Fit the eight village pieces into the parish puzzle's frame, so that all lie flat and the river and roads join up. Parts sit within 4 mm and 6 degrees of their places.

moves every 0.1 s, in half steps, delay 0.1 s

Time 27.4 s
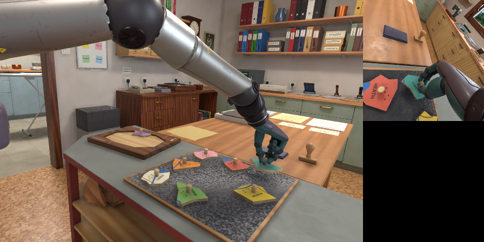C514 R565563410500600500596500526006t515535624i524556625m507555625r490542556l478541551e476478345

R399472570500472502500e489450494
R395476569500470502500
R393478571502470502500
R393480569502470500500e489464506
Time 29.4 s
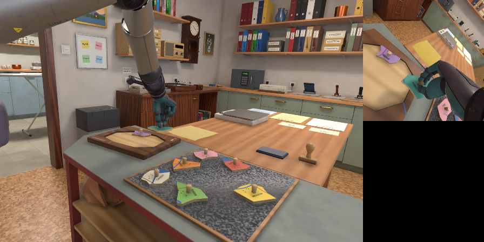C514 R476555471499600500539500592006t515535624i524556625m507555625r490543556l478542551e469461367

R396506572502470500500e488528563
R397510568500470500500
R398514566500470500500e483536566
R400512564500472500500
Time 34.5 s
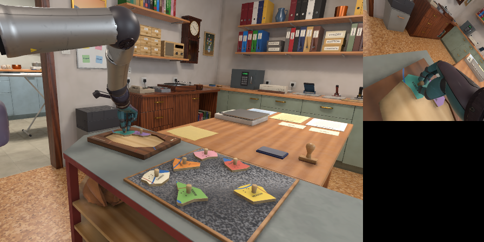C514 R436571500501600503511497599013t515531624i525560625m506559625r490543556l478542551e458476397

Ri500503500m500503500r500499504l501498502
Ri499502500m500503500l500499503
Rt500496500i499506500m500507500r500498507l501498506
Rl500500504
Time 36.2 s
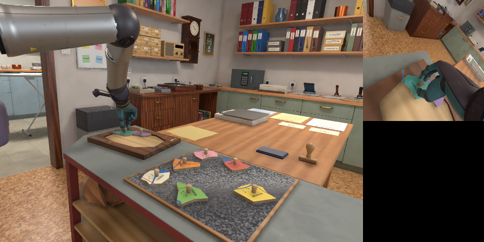C514 R436568499501600503511497599026t515526624i524567626m507567625r490540566l479539559e458474395

R544458450e527466446
R560462432i500501500m500501500
R575468419500502500500e539468416
R582474414
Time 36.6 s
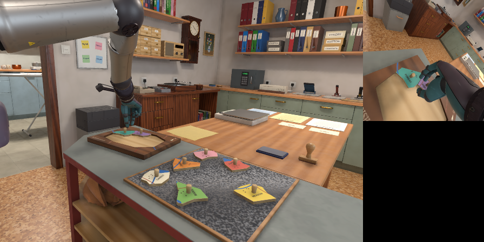C514 R445562489502600503511497599026t515526624i524568626m507568625r490540566l479539559e464468385

R585482411
R587486409498502500500e532484408
R585490409
R587490409498504502500t500499500
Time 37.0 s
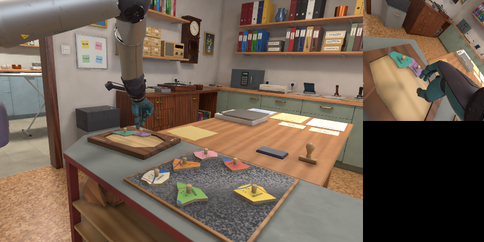C514 R460559474502600503513497599027t515526624i524568626m507568625r490540566l479539559e469464369

R587490409e523502403
R587492409
R587494407500502500500e520524396
R587494407500502500500
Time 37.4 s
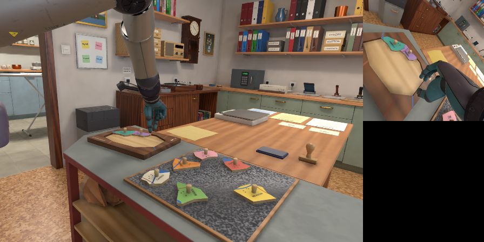C514 R473558461501600502514498599027t515526624i524568626m507568625r490540566l479539559e472464356

R588496405
R588498405500502502500e509542400
R588500405498504502500e505546403
R587500407
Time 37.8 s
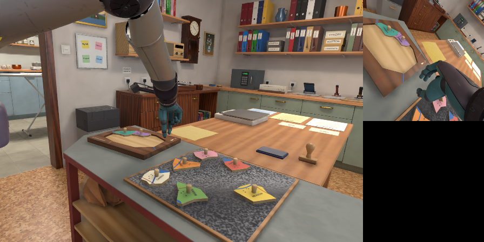C514 R489557445501600502515498599027t515526624i524568626m507568625r490540566l479539559e474469338

R585500409
R585500411500502500500e491546423
R583500410500502500500
R585502411e489546441
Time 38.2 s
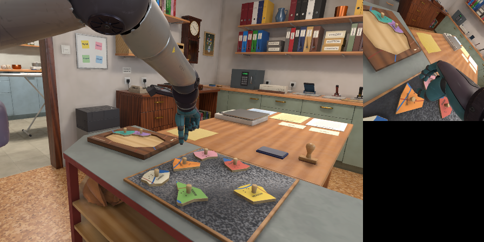C514 R504558429500600502517498599027t515526624i524568626m507568625r490540566l479539559e474477323

R587500411498504500500e488544447
R587504409
R587504411
R587504411500502500500
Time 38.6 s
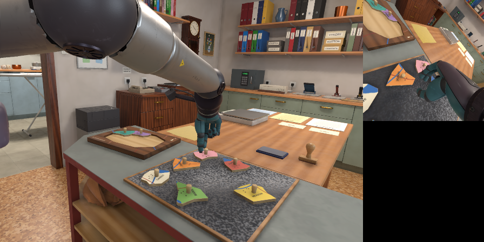C514 R521558412500600501519499598027t515526624i524568626m507568625r490540566l479539559e471486312

R587504409500502500500
R585506407498504500500e495534483
R583508406
R580512412
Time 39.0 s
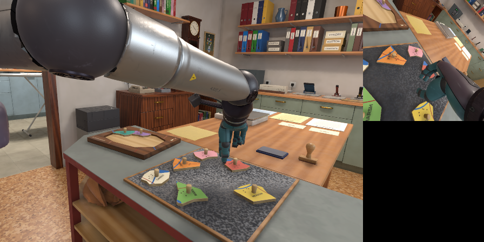C514 R536560396500600500520500598027t515526624i524568626m507568625r490540566l479539559e470492309

R574516423
R564522433
R549526448500500500500
R534528462
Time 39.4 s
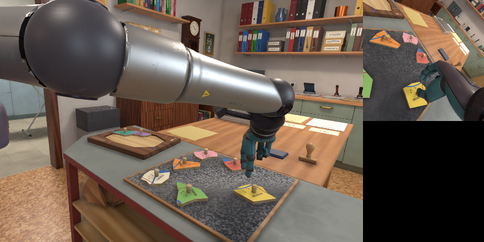C514 R548563384500600500520500598027t515526624i524568626m507568625r490540566l479539559e471497311

R519526477
R506522489
hold
hold
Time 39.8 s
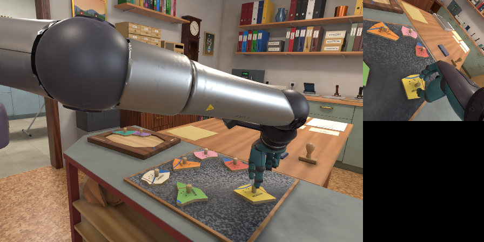C514 R550568381500600500520500598027t515526624i524568626m507568625r490540566l479539559e471500313

R498500500
hold
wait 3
R496496501e498506500
hold
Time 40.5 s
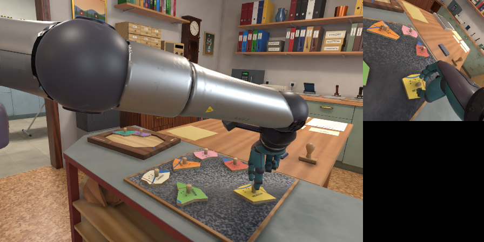C514 R550568381500600500520500598027t515526624i524568626m507568625r490540566l479539559e471500313

hold
hold
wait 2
R498500500
R498502500
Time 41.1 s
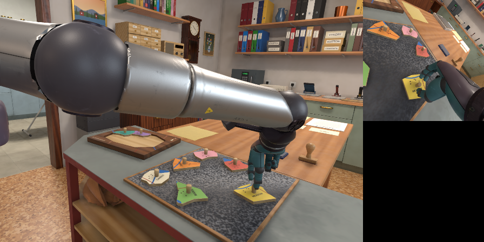C514 R550568382500600500521500598027t515526624i524568626m507568625r490540566l479539559e471500313

R496506499
R496510499i500499500
R496512499t500504499i499497499m500498499r500500499
R496514499t500504500i500496500m500496500r500501500
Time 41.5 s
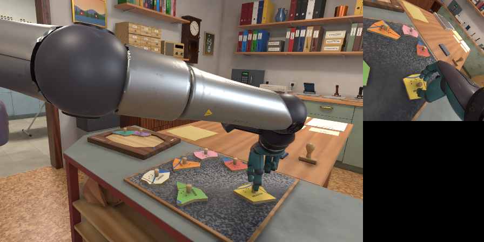C514 R550570382500600500520500598026t515526624i524567625m507568625r490540566l479539559e471501313

R498512500t500502500i500498500m500498500
R498508500t501505499i500497499m499497499r500500497l500500498
Rt500499500i500499500m500499500r500499500l500500501
Rt500503500i500498500m500498500r500500499l500500499
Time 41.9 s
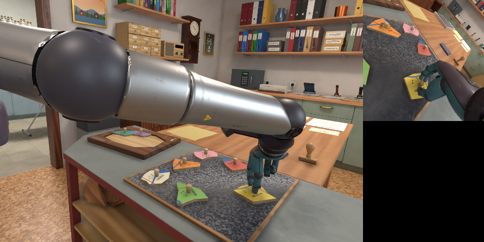C514 R550572382500600500520500598018t515531623i524563625m506564624r490540564l479539558e471502313

Rt500498501i500501501m500501501r500500502l500500501
Rt500504499i500498499m500498499r500501499l500500499
Rt500499500i500499500m500499500r500500501l500500501
Rt500504499i500497499m500497499r500500499l500500499
Rt500505499m500497499r500500497l500500497
Rt500500501i500501501m500500501r500500501l500500501
Rt500499501i500500501m500500501r500500501l500500501
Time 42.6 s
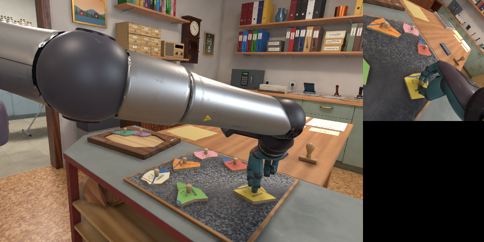C514 R550572382500600500520500598011t515535623i524561624m506561624r490540563l479539557e471502313

Rt500500501i500498500m500498501r500500503l500500502
Rt500503501i500495500m500495500r500500501
Ri500495500m500495500
Rt500504500i500496500m500495500
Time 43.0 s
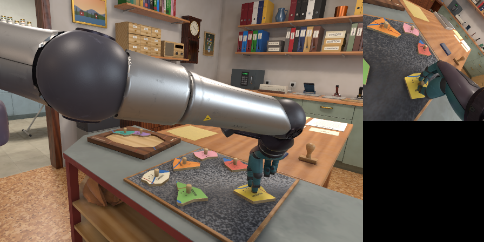C514 R550572382500600500520500598009t515534625i524558626m506558626r490540566l479539559e471502313

Rt500500499i500496500m500501500
Rt500506498i499498499m500498499
Rt501510497i499497499m500496498r500500497l501500498
Rt501509498i499499499
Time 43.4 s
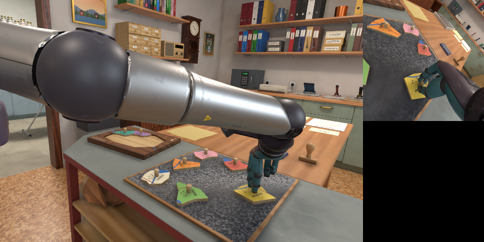C514 R550572382500600500520500598007t515535624i524556626m506558626r490540566l479539559e471502313

Rt500506498m500497498r500500497l501500497
Rr500500497
Ri500497499r500500497l500500498
Rl500501498
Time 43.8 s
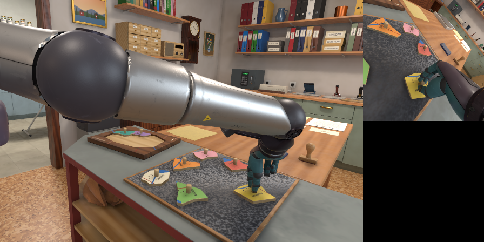C514 R550572382500600500520500598007t515536624i524557625m507558625r490540561l479539556e471502313

hold
Rr500501498l500501499
R498494500m499496499l500501499
R498484500t501506499i499497499l500501499
R491470506r499501499
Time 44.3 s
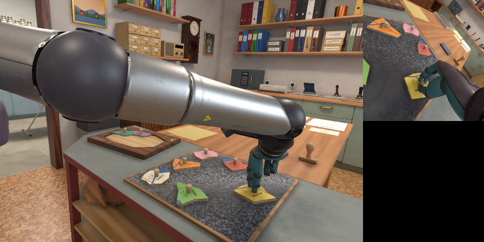C514 R550572382500600500520500598007t515536624i524557625m506558625r490541559l479540554e471502313

R481456515t501507498l500500499
R462448529500504500500
R442448546500510500500t500507498r500501499e488456465
R425452559500516500500t500506498
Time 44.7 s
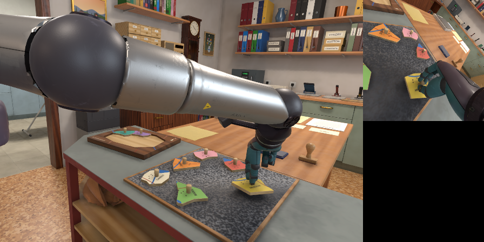C514 R547566384500600500521500598006t516536624i524557625m506558625r490542558l478541553e471498311

R413460571500520500500t500505499
R406468575500524500500
R400476582502526500500t500507498e495414503
R400480582502528500500t500508498m500496498
